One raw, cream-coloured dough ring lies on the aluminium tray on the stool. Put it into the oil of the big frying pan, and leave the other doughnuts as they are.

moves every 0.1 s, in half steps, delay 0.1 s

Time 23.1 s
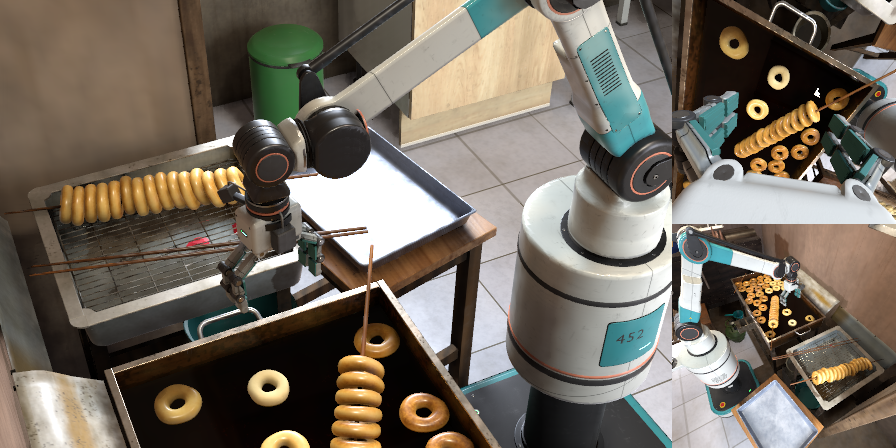C540 R471765528501600500582499557120e575657568

hold
hold
hold
hold
hold
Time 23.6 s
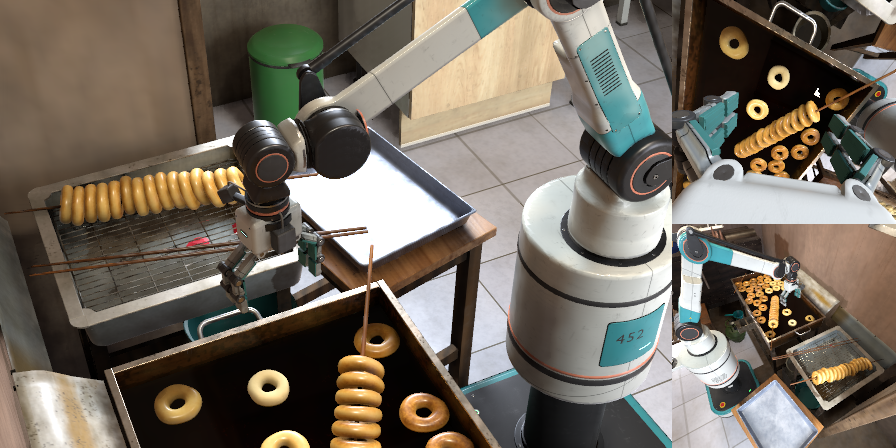C540 R471765528501600500582499557120e575657568

done
